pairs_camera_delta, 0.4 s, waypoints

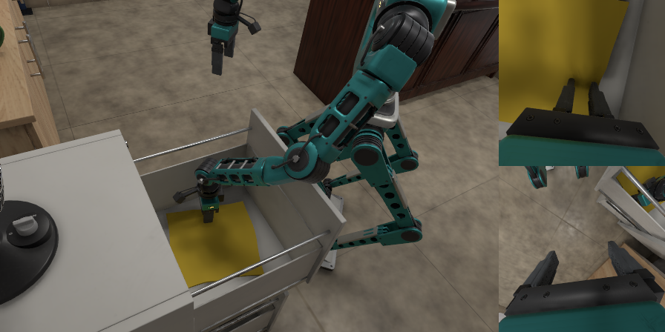R -77 -310 1038, -11 66 74, -28 70 -66, 94. L -133 153 1111, -11 66 74, -25 -74 62, 28. Camera 1326, 11 -66 -74

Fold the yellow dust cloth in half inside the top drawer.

R: position x=+0 y=+0 z=+0 | L: position x=+1 y=+1 z=+2 grip=-5
